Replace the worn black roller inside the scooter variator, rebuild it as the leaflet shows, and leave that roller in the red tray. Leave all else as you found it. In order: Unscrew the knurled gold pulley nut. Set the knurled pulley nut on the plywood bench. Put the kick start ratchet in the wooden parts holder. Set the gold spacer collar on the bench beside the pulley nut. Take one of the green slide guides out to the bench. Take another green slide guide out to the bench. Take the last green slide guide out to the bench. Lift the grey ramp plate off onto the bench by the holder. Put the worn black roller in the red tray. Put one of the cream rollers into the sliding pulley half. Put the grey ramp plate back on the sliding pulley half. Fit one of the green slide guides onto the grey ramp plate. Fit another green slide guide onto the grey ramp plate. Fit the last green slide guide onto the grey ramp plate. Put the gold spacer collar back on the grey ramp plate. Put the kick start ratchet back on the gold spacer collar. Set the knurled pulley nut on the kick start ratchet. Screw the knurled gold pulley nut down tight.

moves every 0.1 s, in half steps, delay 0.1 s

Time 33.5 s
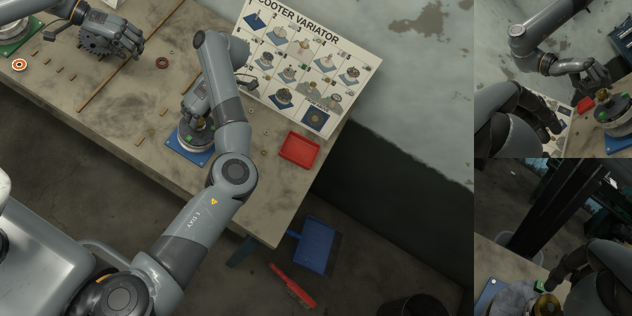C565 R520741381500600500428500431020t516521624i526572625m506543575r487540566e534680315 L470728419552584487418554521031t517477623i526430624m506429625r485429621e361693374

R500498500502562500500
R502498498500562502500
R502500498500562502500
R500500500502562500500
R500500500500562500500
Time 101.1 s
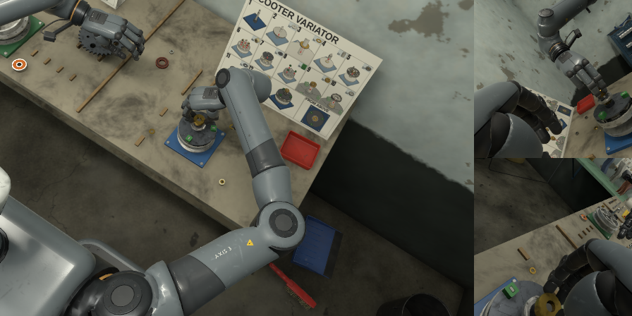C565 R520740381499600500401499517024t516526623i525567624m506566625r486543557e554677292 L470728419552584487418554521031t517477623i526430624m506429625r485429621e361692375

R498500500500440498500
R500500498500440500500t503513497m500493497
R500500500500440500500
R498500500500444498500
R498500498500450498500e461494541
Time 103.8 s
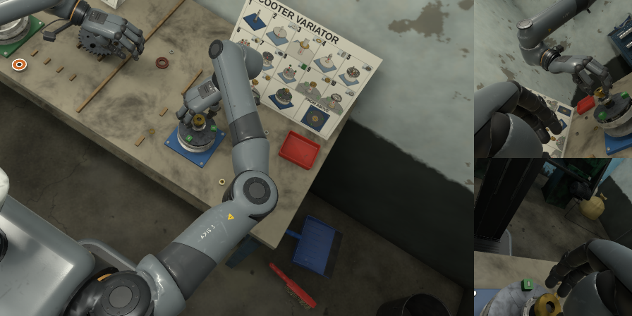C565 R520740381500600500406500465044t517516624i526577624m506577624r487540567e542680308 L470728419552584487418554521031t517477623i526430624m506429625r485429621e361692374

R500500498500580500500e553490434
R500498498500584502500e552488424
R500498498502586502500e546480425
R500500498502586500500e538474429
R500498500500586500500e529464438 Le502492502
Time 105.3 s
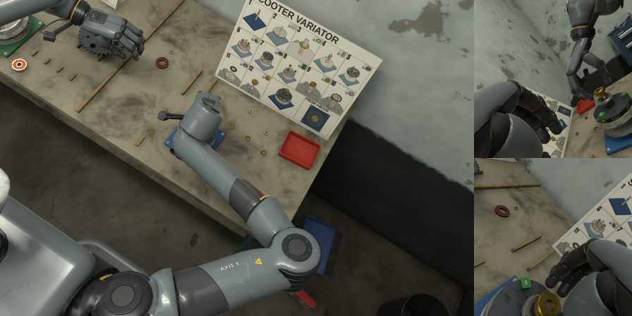C565 R520739380499600500531501595044t517516624i526577624m506577624r487540567e560674279 L470728419552584487418554521031t517477623i526430624m506429625r485429621e361692374

R498500500500586498500e473520560
R498498500500584498500e467518566
R500502500498578500500e465520561
R500500502498564500500e468516552
R500502500498548498500e473512540
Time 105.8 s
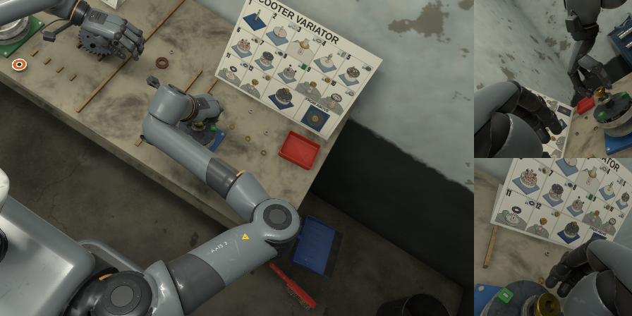C565 R519739381499600501588501548044t517516624i526577624m506577624r487540567e553679293 L470728419552584487418554521031t517477623i526430624m506429625r485429621e361692374

R500502498498530498500
hold
hold
hold
Rt500501500
Rt500506500i500495500m500495500
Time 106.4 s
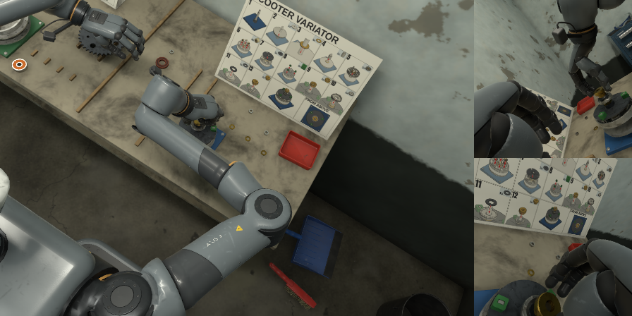C565 R519740381500600501595500532044t517516624i526577624m506577624r487540567e549681299 L470728419552584487418554521031t517477623i526430624m506429625r485429621e361692374

hold
R500498500t500505500m500495500
Rt500504500i500496500m500495500
Rt500504500i500496500m500495500
Rt500504500i500496500m500495500
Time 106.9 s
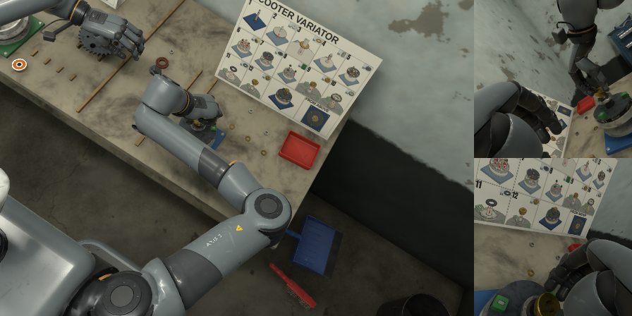C565 R519740381500600500595500532031t517523624i526571624m506570625r487540567e549681299 L470728419552584487418554521031t517477623i526430624m506429625r485429621e361692374

Rt500505500i500496500m500495500
Rt500501500i500501500m500499500
Rt501506499i500498500m500498499r500500499
Rt501511497i500496499m500496498r500500497
Rt501514496i500494498m500494497
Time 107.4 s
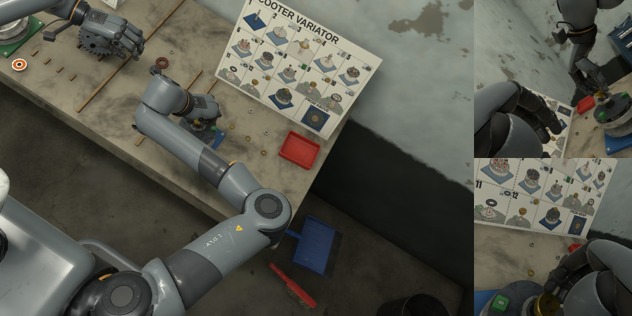C565 R519739381500600500595500532026t517525624i526569625m506567625r487540566e549681299 L470728419552584487418554521031t517477623i526430624m506429625r485429621e361692374

Rm500494498r500500497
R500500500500494500500t501513497i499492499m500493498r500500497
R500500500500484500500r500500497
R500500498500472500500r500500497
R500500498500458500500
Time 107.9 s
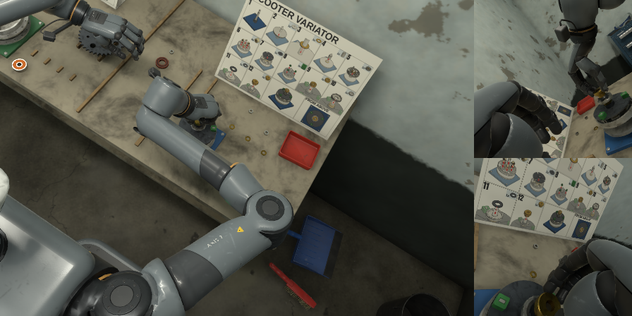C565 R519740381500600500592500540024t517526623i525568625m506567624r487540561e550681298 L470728419552584487418554521031t517477623i526430624m506429625r485429621e361692374

R500500500500448500500r500501497
R500500500500444500500e525484458
R500500498500442502500e523482458
R500500498500440502500r500501499e522484456
R500500500500440500500e520486455
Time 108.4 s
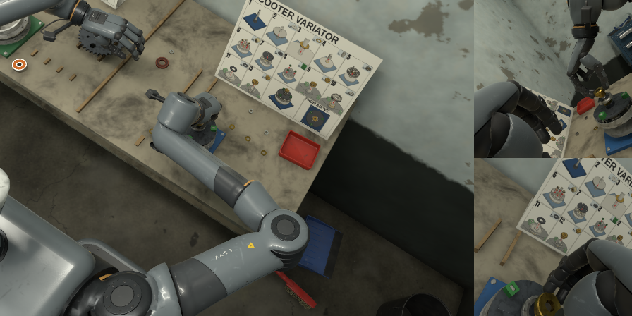C565 R519739381500600500561500579024t517526623i525568625m506566624r487541558e556677288 L470728419552584487418554521031t517477623i526430624m506429625r485429621e361693374

R500502500500440500500e517488463
R500500500500440502500r500501499e513486465 Le500502500
R500500500500440502500e510482471
R500502498502442502500e508478479 Le502496500
R500502498502442502500
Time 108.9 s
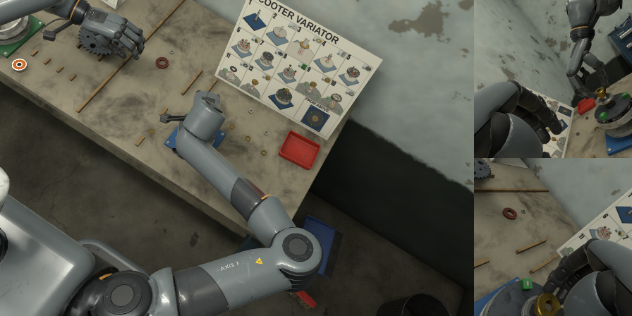C565 R520740381500600500509500600024t517526623i525568625m506566624r486543557e560673279 L470728419552584487418554521031t517477623i526430624m506429625r485429621e361692374

R500500500500440500500
R500500500500440500500
R500502500498442500500
R500502500498442500500
R500500500500440500500
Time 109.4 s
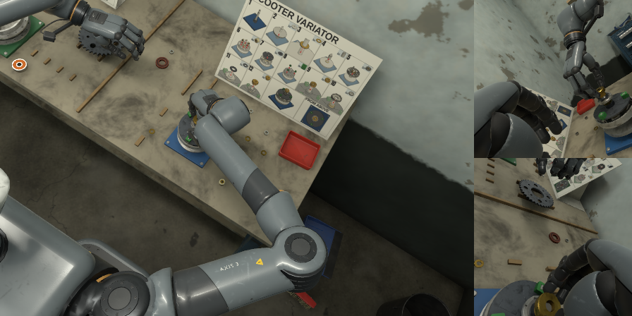C565 R520740381500600500456500590024t517526623i525568625m506566624r486543556e560667278 L470728419552584487418554521031t517477623i526430624m506429625r485429621e361693374

R500500498500438500500
R500500498500438500500
R500500500500440500500
R498500500500440500500
R498500500500440500500
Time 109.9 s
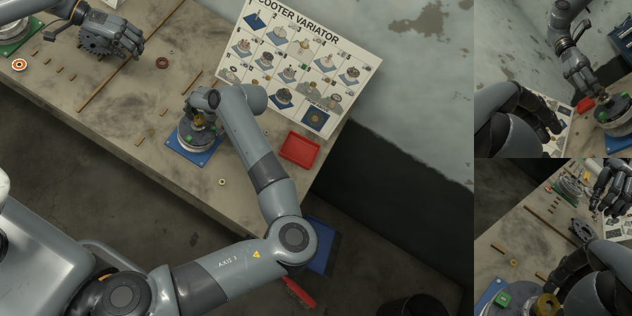C565 R520739381499600500415499552024t517526623i525568625m506566624r486543556e558672285 L470728419552584487418554521031t517477623i526430624m506429625r485429621e361693374

R500502500500440500500e474516550
R500502500500440498500
R498500500500440498500
R500500500498440500500
R500502500498440500500
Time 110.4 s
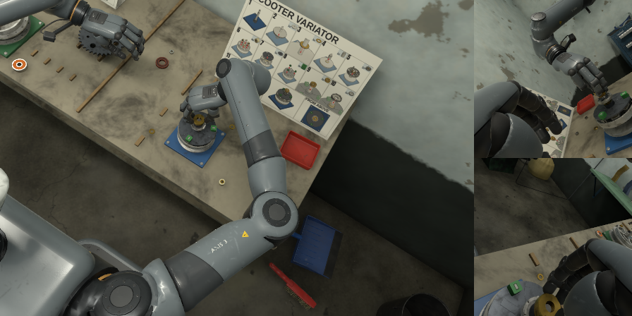C565 R520739381499600500400499498024t516526624i525567625m506566624r486543556e551677297 L470728419552584487418554521031t517477623i526430624m506429625r485429621e361692374

R500502500500440498500
R498500500500444498500
R498500498500448498500e461494541
R500502500500456498500
R500500500500466498500
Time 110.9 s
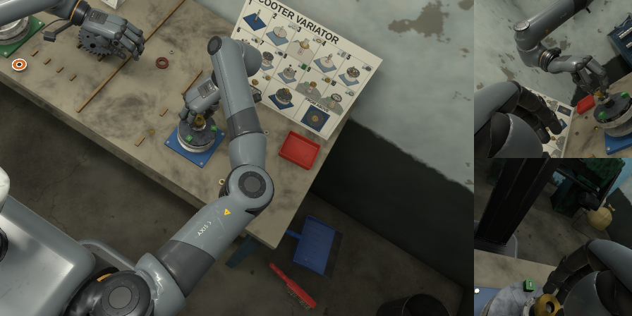C565 R520740381499600500415499448024t516525624i525567625m506566624r486543556e539679310 L470728419552584487418554521031t517477623i526430624m506429625r485429621e361693374

R500500500500480498500
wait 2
Rt501510498i500496499m500497499
Rt500503500i500499500m500499500
Rt500499500i500501500m500501500
Rt500499500i500501500m500501500
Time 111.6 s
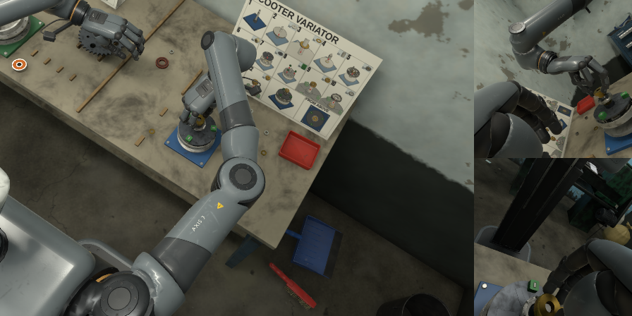C565 R520739381499600500422499438026t516524624i525567625m506566625r486543556e535679313 L470728419552584487418554521031t517477623i526430624m506429625r485429621e361693374

Rt500498500i500502500m500502500
Rt500498500i500503500m500503500
Rt500494500i501507500m500507500r500499502
Rt500493500i501508500m500509500r500499505
Rt500495500r500497506
Rr500498506
Rm500501500r500499505
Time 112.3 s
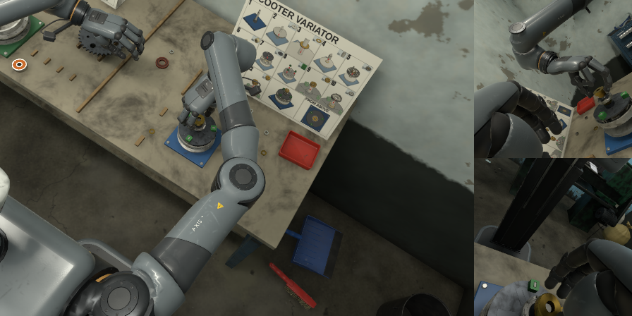C565 R520740381500600500422499438043t516517624i526576625m506576625r487541561e536679313 L470728419552584487418554521031t517477623i526430624m506429625r485429621e361693374

hold
R500500498500502500500r500501502
R500498498500512500500
R500498500500524500500r500500501
R500498500500530500500
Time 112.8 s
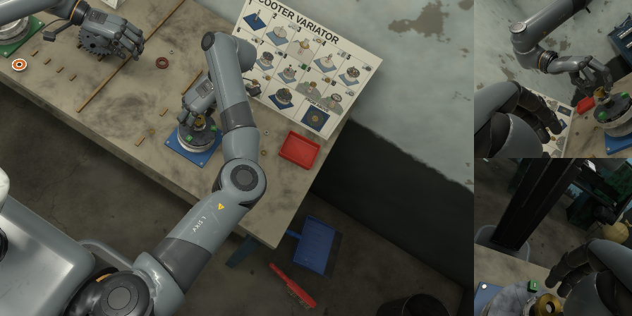C565 R520740381500600500419500441044t516516624i526577625m506577625r487540566e537679313 L470728419552584487418554521031t517477623i526430624m506429625r485429621e361693374

R500498498500536500500
R498500500500552500500e542494457
R500500500500566500500e549492446
R502498498500578500500e553490436
R502498498502584500500e554486426
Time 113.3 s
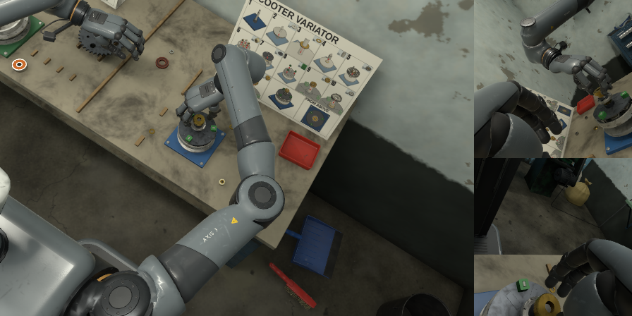C565 R520740381500600499402500480044t516516624i526577625m506577625r487540567e546678303 L470728419552584487418554521031t517477623i526430624m506429625r485429621e361693374

R500502498502586502500e548482426
R498498500502586502500
R500500498500586500500
R500500498500584500500
R500500500502578500500e513454459
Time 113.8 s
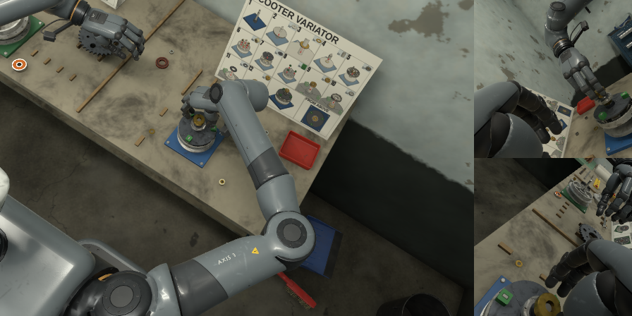C565 R520739381500600499417501556044t516516624i526577625m506577625r487540567e557672285 L470728419552584487418554521031t517477623i526430624m506429625r485429621e361692374

R500500500502572500500
R498500500502568500500e506488476
R496500500502570500500e508514481
R498500498502572500500
R500498502502578500500
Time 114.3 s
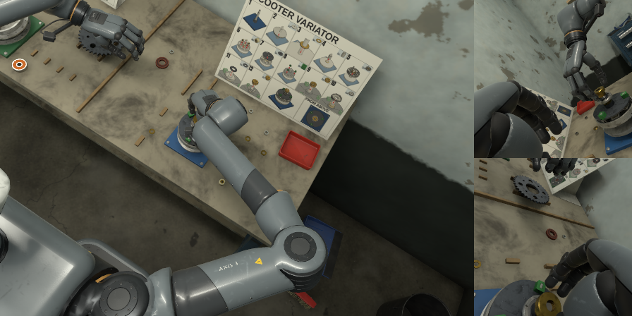C565 R520740380500600499472501596044t516516624i526577625m506577625r487540567e560667278 L470728419552584487418554521031t517477623i526430624m506429625r485429621e361693374

R500502500500584500500
R500500502500586498500e489524535
R500500502500586498500e482518549
R498500502500586498500e475518560
R500498500500586498500e471518562
